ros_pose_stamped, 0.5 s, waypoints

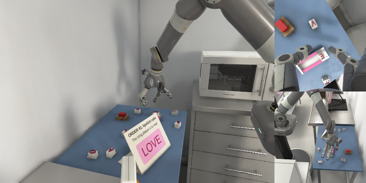R 617 -222 98, 23 -22 -95, -59 -81 5, 47, tips 0 -36 176, 30 125 157, 0 34 178, -30 124 157. Base. Camera 340 693 454, 34 -89 -30, -93 -35 -2
pose: {position: {x: 0.6166, y: -0.2217, z: 0.0979}, orientation: {x: 0.939, y: -0.302, z: 0.144, w: 0.073}}
gripper: {position: 0.0472}
thumb: {thumb_x: 0.0000, thumb_y: -0.0363, thumb_z: 0.1756}
index: {index_x: 0.0303, index_y: 0.1246, index_z: 0.1570}
middle: {middle_x: 0.0000, middle_y: 0.0342, middle_z: 0.1783}
ring: {ring_x: -0.0303, ring_y: 0.1245, ring_z: 0.1572}
base: {forward: 0.0000, left: 0.0000, turn_left: 0.000}

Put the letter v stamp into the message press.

pose: {position: {x: 0.6424, y: -0.2333, z: 0.0979}, orientation: {x: 0.994, y: 0.019, z: 0.109, w: 0.017}}
gripper: {position: 0.0468}
thumb: {thumb_x: 0.0000, thumb_y: -0.0364, thumb_z: 0.1756}
index: {index_x: 0.0303, index_y: 0.1246, index_z: 0.1571}
middle: {middle_x: 0.0000, middle_y: 0.0343, middle_z: 0.1782}
ring: {ring_x: -0.0303, ring_y: 0.1249, ring_z: 0.1574}
base: {forward: 0.0002, left: 0.0000, turn_left: 0.001}
